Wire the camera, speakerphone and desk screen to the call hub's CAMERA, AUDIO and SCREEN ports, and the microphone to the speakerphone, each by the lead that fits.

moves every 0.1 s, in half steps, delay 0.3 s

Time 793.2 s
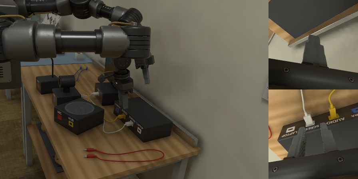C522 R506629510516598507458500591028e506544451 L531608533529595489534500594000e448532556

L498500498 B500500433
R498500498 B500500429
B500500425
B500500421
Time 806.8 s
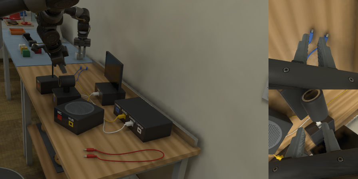C522 R433605546518583553472453583033e447513464 L425639713500600500600500507018e379549677

L500532500
L498544500
L498554500
L496556499
L498548500
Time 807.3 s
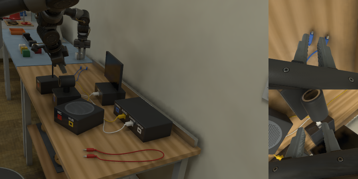C522 R433605546518583553472453583033e447513464 L425642714500600500600500507018e379552676

L502536502
L502524502
L502516500
L500506502
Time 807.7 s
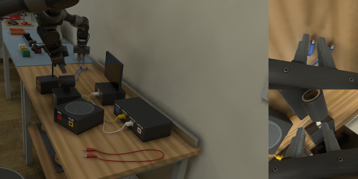C522 R433605546518583553472453583033e447513464 L424653714500600500600500507018e381559675

hold
hold
hold
L501500496500500500482
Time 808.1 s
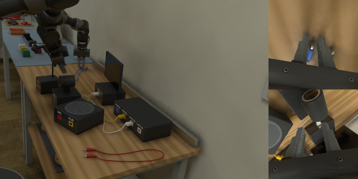C522 R433605546518583553472453583033e447513464 L425657714500600500600500507018e383563673

L502500492
hold
hold
hold
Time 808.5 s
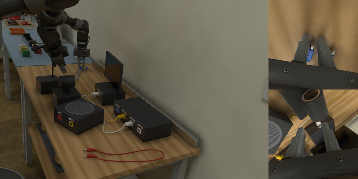C522 R433605546518583553472453583033e447513464 L425657713500600500600500507018e383563673

hold
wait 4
R497500518 L498478498498500500500
R492500541 L496456491496502499500
R488502571 L482434470491510496500
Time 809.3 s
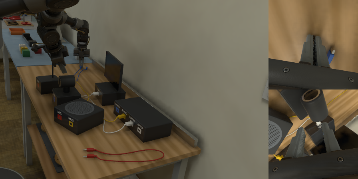C522 R433605546518583553472453583033e447513464 L425657713500600500600500507003e382562674

R487504597e490496604 L466424444485520493500
R483506615e482500621 L456420424480528490500
R480512620e478512620 L452426413476532489500
R485538615e483538615 L455432406472534486500e409466529
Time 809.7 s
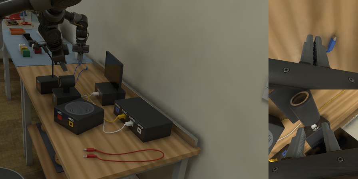C522 R432606557518583553472453583033e447513473 L422647709502600496600498502003e376555678

R492564602 L463440399471536484500
R494580582 L475446389471540480500
R492582562 L484456383472540478500
R495570544 L501464382470540476500
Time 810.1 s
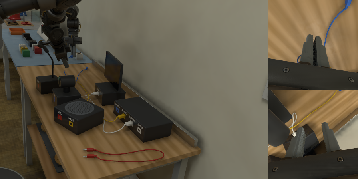C522 R428611581518583553472453584033e443516498 L413632691508597479597487480003e354545687

R500552529 L513476384471538474500
R501532516 L525490383471536470500
R498516508 L533502382472536466500e504516501
R500506502 L537510383472534464500e516518499
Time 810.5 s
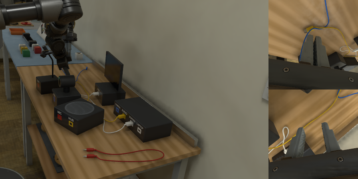C522 R427627594518583553472453584033e442531513 L411623667515589457584466458003e341545690

L541516388475532462500
L545526387477528463500
L551534388479526463500
L554540390479522463500
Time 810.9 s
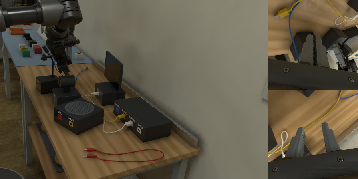C522 R427630596518583553472453583033e441536515 L418624643521575437561440448003e342548690

L554546392481518464500
L547546407485514471500e564554474
L537542424488510477500e556546474
L528534442493506484500
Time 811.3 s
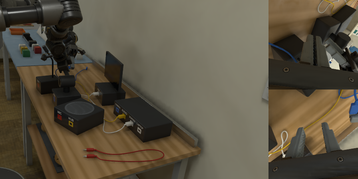C522 R427630596518583553472453583033e441536515 L428631620525558423533420450003e353557687

L518526459496504489500
L511514478
L502506492498500498500
hold
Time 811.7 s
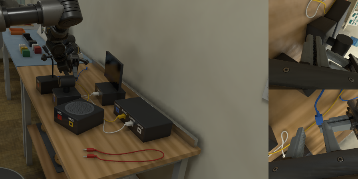C522 R427630596518583553472453583033e441536515 L436639605527549417517413454003e365567682

hold
hold
R502504502
R503512505500502500500
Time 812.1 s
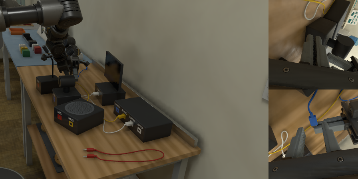C522 R427630596518583553472453583033e441536515 L436640603528547416515412455003e367569681

R504520509498502502500
R506526513
R506532520496500499500
R508534522498502500500
R506530520
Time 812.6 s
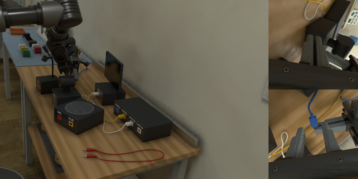C522 R428632597518583552473453584033e441538516 L436640603528547416515412455003e367569681

R505522515500500500500
R502514511
R500508508
hold
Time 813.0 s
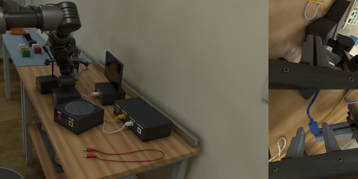C522 R429639601518584551473454585033e439543520 L436640603528547416515412455003e367569681

hold
hold
R500500500500500500467
hold
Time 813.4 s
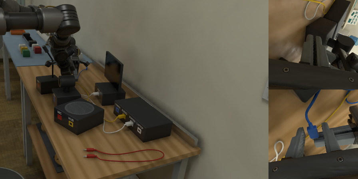C522 R429641603518584551473455585033e439546522 L436640603528547416515412455003e367569681

hold
hold
hold
hold
hold
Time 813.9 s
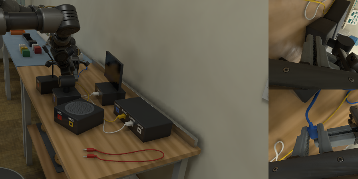C522 R430642603518584551473455585017e439546522 L436640603528547416515412455003e367569681

hold
hold
hold
R498498500
hold
hold
L500500500500500500519
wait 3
L500498500
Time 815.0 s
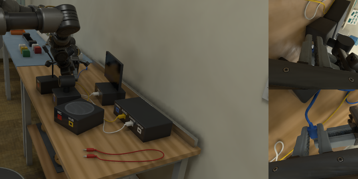C522 R429641603518584551473455585016e438546522 L436640604527547416515412455014e367569681

L496486511
L489468522502500500500
L482440527507500505500
R498498498 L482416521513502515500
R492488488496500497500 L487408495524504523500
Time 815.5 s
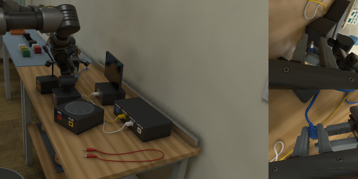C522 R429641603518584551473454585016e439546522 L436639604527547416515412455022e366568681

R487474475491498494500 L492410468531506531500
R474456454485494491500 L496416446538506534500e578406466
R464448434480492490500 L498428436542504535500e600400446
R455452416474490487500 L500444427544504535500e617404423
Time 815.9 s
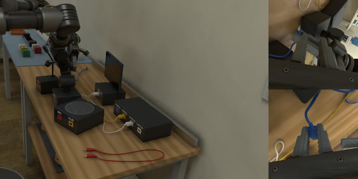C522 R429641602519585550473456585016e438544522 L433624608522557421523418447022e362557685

R448464402470490486500e473438515 L502460417544502535500e626410397
R443488397470488488500e478474518 L499480410544502533500
R443506399470488488500e485506524 L500492406545502531500
R448520410473490491500e480518531 L501498402544500527500
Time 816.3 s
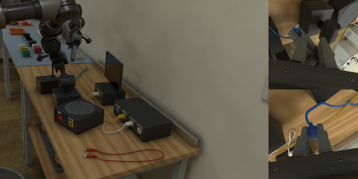C522 R422631590523589540465469589016e435530523 L432609595503580440538444426022e381537674

R456524424477492491500e475518536 L499502400540500524500
R470522443483496495500e485524526 L497510414531500518500
R481516462488496498500e498530512 L497518432522500513500
R490510480e501526504 L499530463511500506500
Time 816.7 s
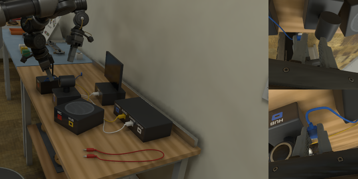C522 R410631569528593524456490589016e431529528 L432606576483593469546480414022e406523645

Re502514500 L504532489504500503500
R498502502498500500500 L502522502
hold
hold
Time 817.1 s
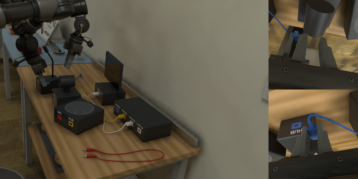C522 R406634560530594517453499588016e430533531 L432610561473595485547500412022e417522621

hold
hold
hold
R503506495 L500508502500500500478
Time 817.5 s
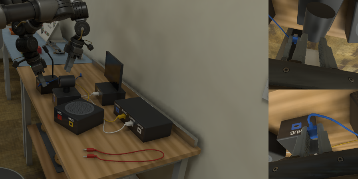C522 R405634561530594516453500588016e430534531 L432613562473595485547500412022e417524621

R505512487 L500514502
R511524474 L500516500
R517534465 L500512498
R520538461 L500512498
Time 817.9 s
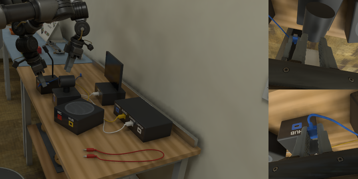C522 R406635560530594516453500588016e430535531 L432613562473595485547500412022e417524621

R520540463 L498512500
R516540473 L498510500
R512538482 L498508500
R508530491 L498506500
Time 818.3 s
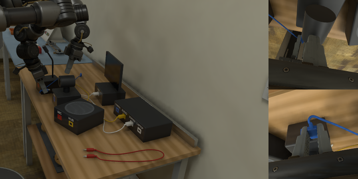C522 R409641554530594516453500588016e434540528 L432616562473595485547500412000e418526621

R505518497 L500506500
R505508503 L498506500
R509504506 L498508500
R511502506
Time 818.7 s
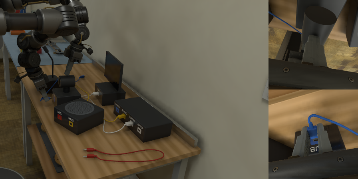C522 R411649549530594516453500588016e437548524 L432618562473595485547500412000e418528621

R511502506
R511500506
R509500506
R505500505
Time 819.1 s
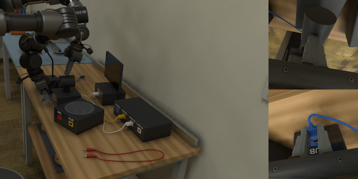C522 R413651550530594516453500588016e438549523 L432618562473595485547500412000e418528621

R505502503
R505504503
hold
R505502503
